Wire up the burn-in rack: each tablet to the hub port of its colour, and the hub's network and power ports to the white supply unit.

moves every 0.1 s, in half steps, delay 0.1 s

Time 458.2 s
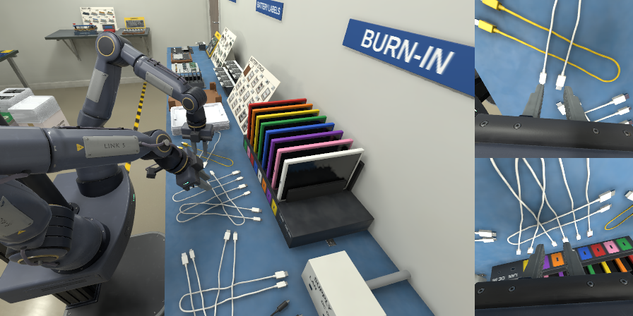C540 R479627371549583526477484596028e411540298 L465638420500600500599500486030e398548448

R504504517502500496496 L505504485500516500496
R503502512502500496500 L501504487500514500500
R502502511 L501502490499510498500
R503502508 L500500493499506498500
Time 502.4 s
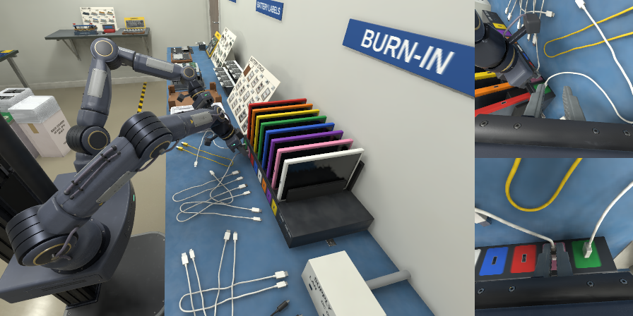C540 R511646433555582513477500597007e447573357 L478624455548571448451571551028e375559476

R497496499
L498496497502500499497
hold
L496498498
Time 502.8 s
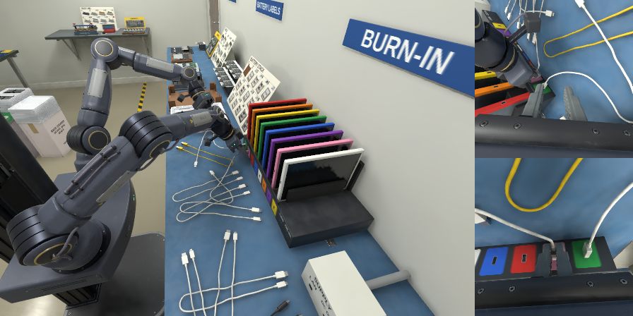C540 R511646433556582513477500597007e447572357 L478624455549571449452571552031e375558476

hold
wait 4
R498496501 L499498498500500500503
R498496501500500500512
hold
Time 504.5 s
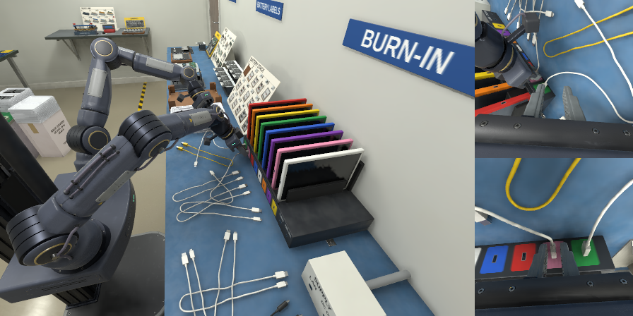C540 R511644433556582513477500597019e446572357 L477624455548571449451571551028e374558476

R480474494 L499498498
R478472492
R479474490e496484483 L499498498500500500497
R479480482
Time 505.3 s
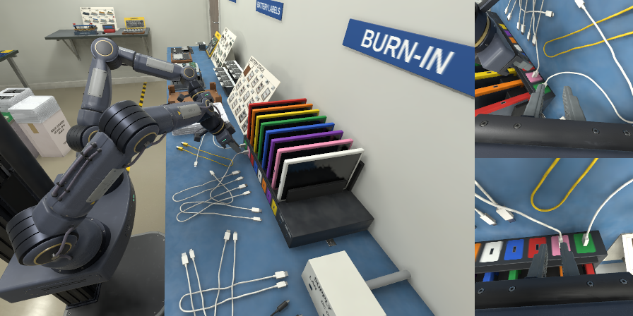C540 R502635426556582515477498597019e442561348 L478624455548571448451571551028e375558476

R467478423508500502500 L515502471511508510500
R466478417511500502504 L521504463515510512500
R467480412509500503500 L526506455518512513500
R467482407509500503500 L529508448520514516503
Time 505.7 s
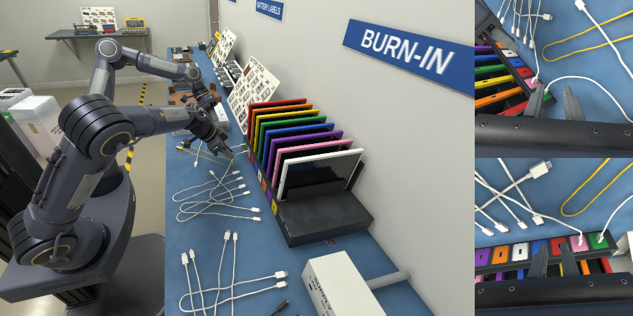C540 R496631410555581520477491597019e436551332 L481625450541577451450563559028e381558474

R467482407509500503500 L532512442522516516500
R468482409509500503505 L534514438525516517497
R467484412509500503500 L535514440527516516500
R468486416509500503500 L533512443527514516497
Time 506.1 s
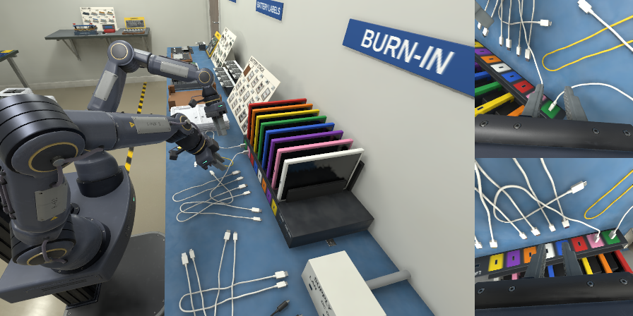C540 R488627389553580527477483596024e422543309 L489628436524590463451544575031e400560466

R469488422508500502500 L533512443526512514500
R474490434508500502500 L529510446522510512500e569522451
R479492445507500503500 L525510450521508510500
R485494458504500502503 L521512455520504509500
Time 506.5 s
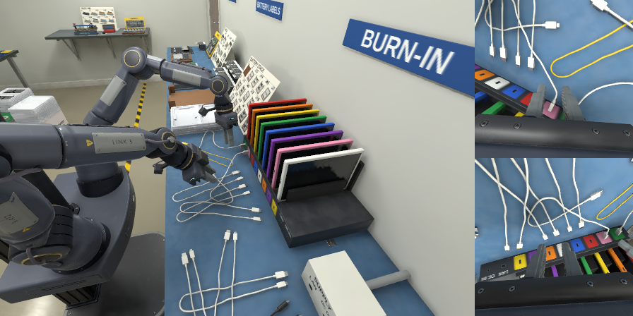C540 R482625374552579532477477595024e412541299 L495630426512596476454527585025e412563457

R491496470503500501500 L518514462517502508497
R495498484 L516514466514502507500
R496500493500500500495 L515514464513500506500
L513516465513500506507
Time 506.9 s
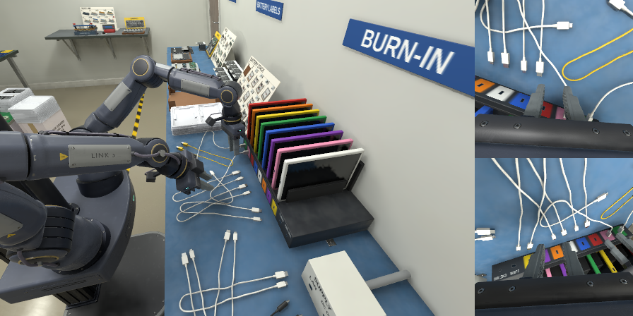C540 R480624367551579534477474594027e405540295 L500634416504599490455511589028e424567444

L511516469510500505500
R498498501500500500505 L509514473510500505500
L506510480508500502500
L504508488506500501500
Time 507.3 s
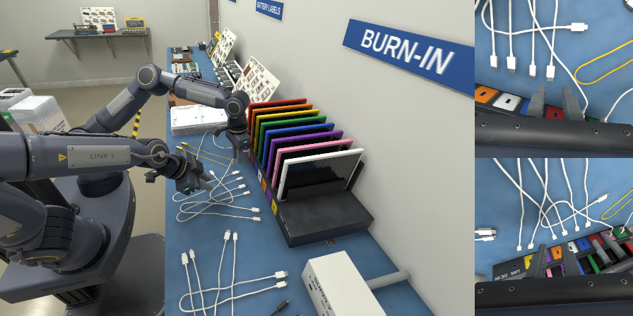C540 R480624367551579534477474594022e405540295 L502637410501600498455502589025e428570438

hold
L499500498
hold
hold
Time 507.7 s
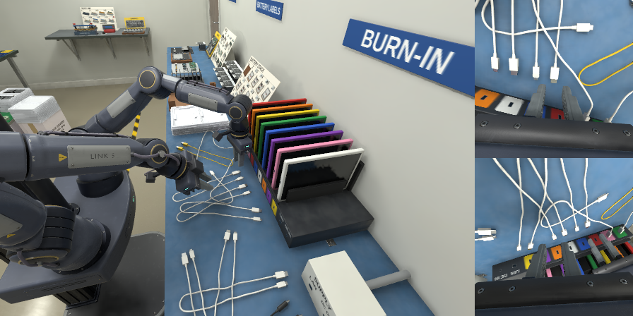C540 R480624367551579534477474594022e405540295 L503638408500600500455500589025e430571435

hold
hold
L498498501
R498498501 L498498504
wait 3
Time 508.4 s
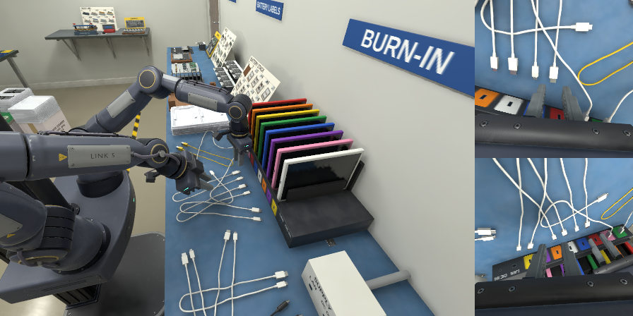C540 R480624367551579534477474594022e405540295 L503638409500600500455500589025e430571436

L499516498
L499536498
L500546500
L500546500
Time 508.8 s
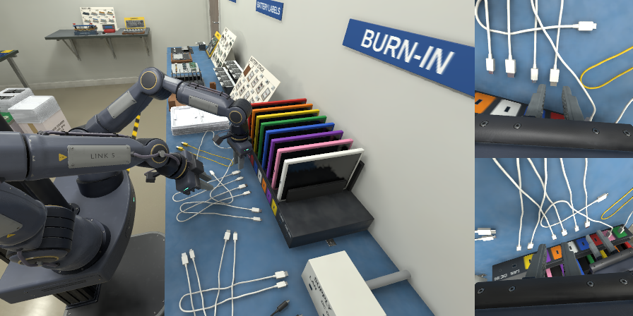C540 R480624367551579534477474594022e405540295 L503643409500600500455500589025e430572436

L497536499
L496522500
L498512501
L498508501
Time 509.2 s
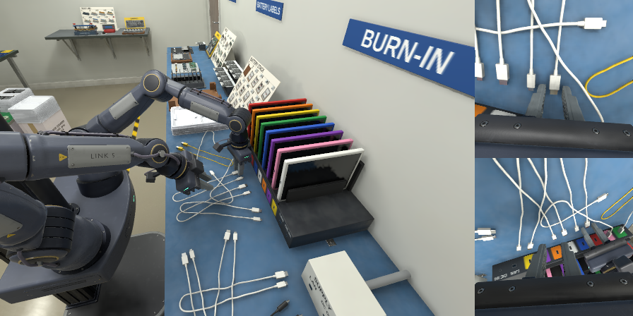C540 R480624367551579534477474594022e405540295 L503650409500600500455500589025e432574436

hold
hold
L498498501498500501497
hold
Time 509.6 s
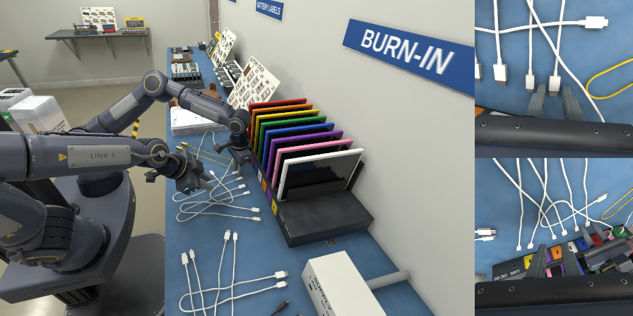C540 R480624367551579534477474594022e405540295 L503651409500600500455500589025e432574436

hold
hold
L499498498502500499497
hold
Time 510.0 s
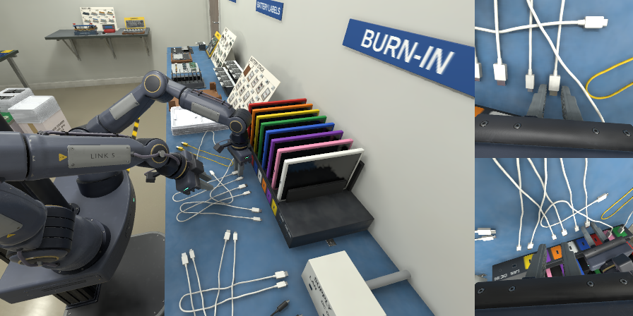C540 R480624367551579534477474594022e405540295 L503651409500600499455500589019e432575437

L497500499500500500497
hold
L498500501500500500497
hold
L498498501
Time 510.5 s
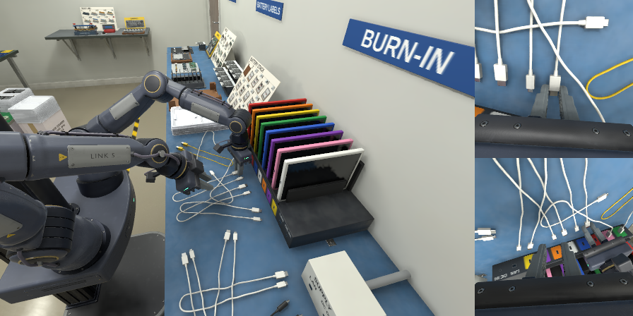C540 R480624367551579534477474594022e405540295 L503651409500600500455500589015e432575436

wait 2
L498494501
L498490501
L498484501
L500480500
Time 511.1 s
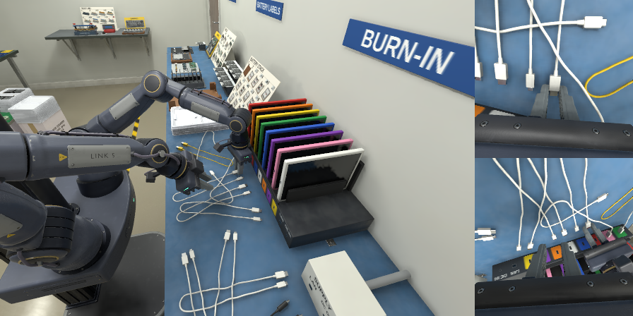C540 R480624367551579534477474594022e405540295 L503649409500600500455500589015e432574436

L500478500
L500478500500502500500
R498500504 L498480501497502499500
R498500508 L497484499496502498500
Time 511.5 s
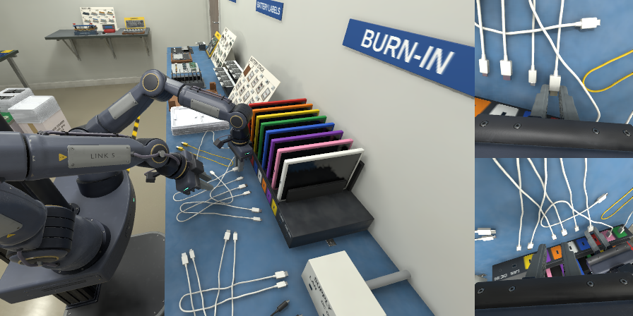C540 R480624367551579534477474594022e405540295 L504646409500600500456500590015e431573436

R501500513503500501500 L496486500492502495500e491496523
R505500518506500501500 L494486502488504493500
R505502526506500501500 L495488503483504492500
R506504532506500501500 L494486502480506491500
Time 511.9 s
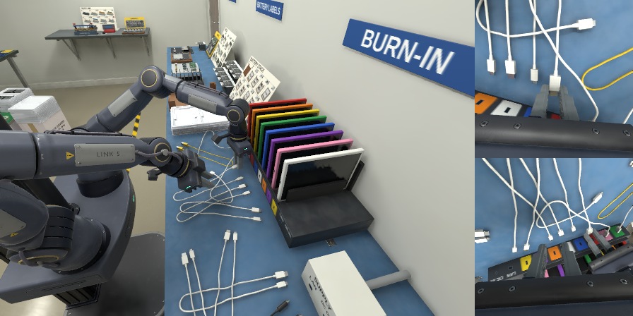C540 R481625371550578536478472593022e407540296 L503643409503600493458508590015e429572440

R508506535506500501500 L492488503477506491500
R508506535506500501500 L492486503474506488500
R509506540507498500500 L494488502471506488500
R508506542508500502500 L493488500469506489500
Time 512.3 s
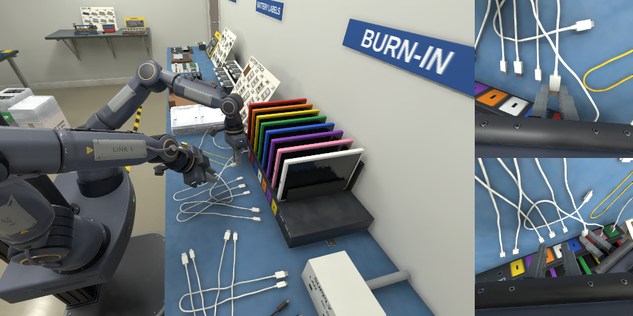C540 R483626378550577539478468592022e413541300 L502640409510596475463527589015e424570449

R509506544508500502500e536512519 L493490500469506489500
R510506546508500502500 L492488503468508487500
R509506544508500502500 L492490503466508488500
R509504544510500501500 L492490503466506488500
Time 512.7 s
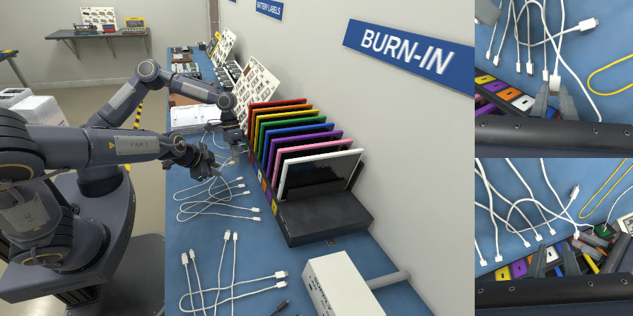C540 R486628388548576544478462590022e421543304 L501638410517586453471550582015e419572461

R511504543510500501500 L494490502467506490500
R508506542508500502500 L493490500467508490500
R508506538508500502500 L493492500470506491500
R508504535507500500500 L491494501471506492500
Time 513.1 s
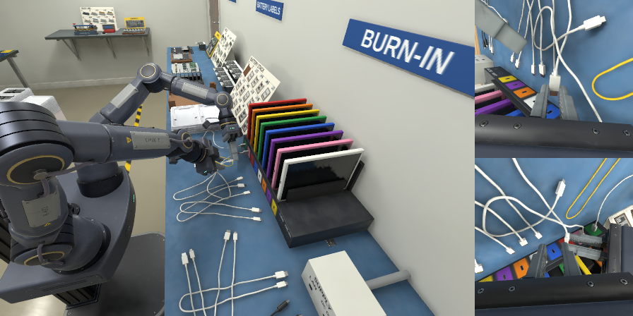C540 R488629397547573549479456587022e426545310 L500637410520571433479570568015e415579471

R509502532506500501500 L494494502474506493500
R507504529506500501500 L494494502477504494500
R506504525506500501500 L493494500480504494500
R503504519 L494496499483504496500
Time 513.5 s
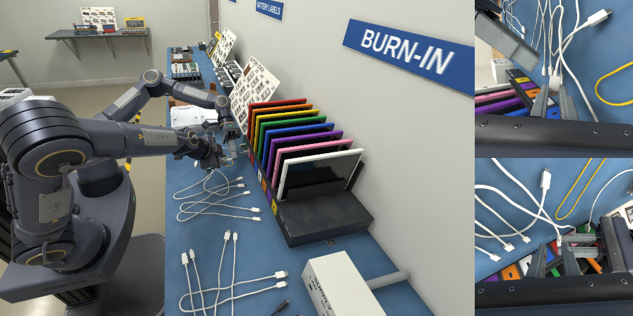C540 R490631404547572552480452585022e430546315 L499636411521557420485582555015e413587478

R501500513503500501500 L497496499489502498500e500530514
R500500507 L497496499493502497500
R499500503502500499500
hold
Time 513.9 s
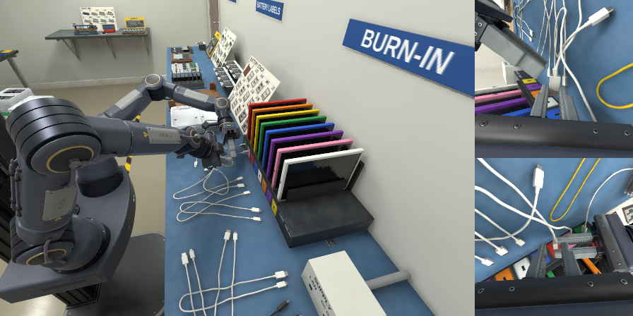C540 R491631407546571553480450584022e432547318 L498635411520550416488587549015e412593482

hold
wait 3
L498498497
hold
hold
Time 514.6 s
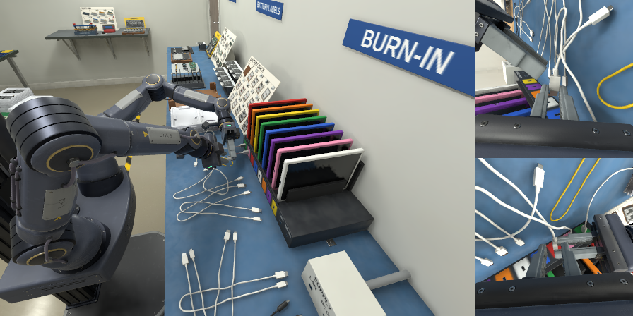C540 R491631407546571553480450584022e431547318 L498635411520550416488587549015e412593482

hold
R500500500
R502502503
R504506507
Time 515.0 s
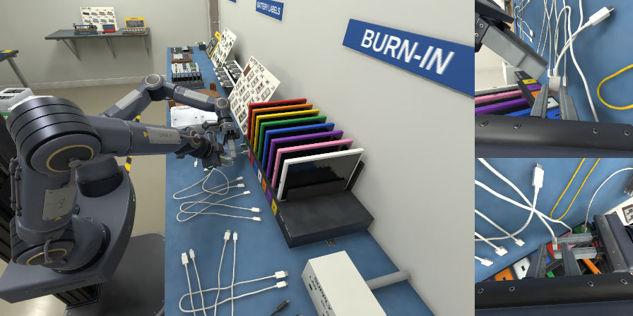C540 R491631407546571553480450584022e431547318 L498635411520550416488587549015e412593482

R505510508
R505512508500498500500
R506512510
R508510509
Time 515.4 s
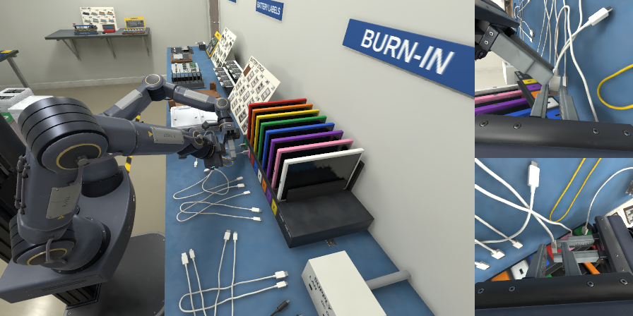C540 R493634410546571554479450584022e434549321 L498635411520550416488587549015e412593482

R507510507
R505506504
R502504503
hold
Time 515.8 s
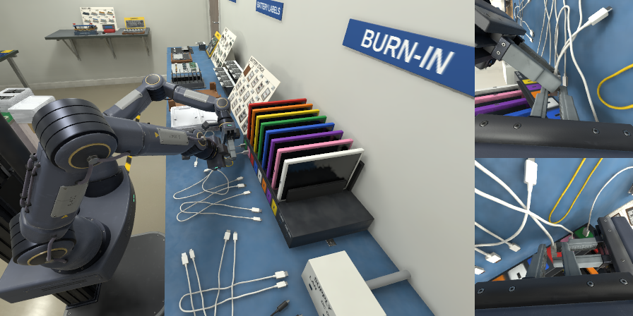C540 R494636411546571554479450584022e435549323 L498635411520550416488587549015e412593482

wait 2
R497500499500500500493
hold
R499498498
hold
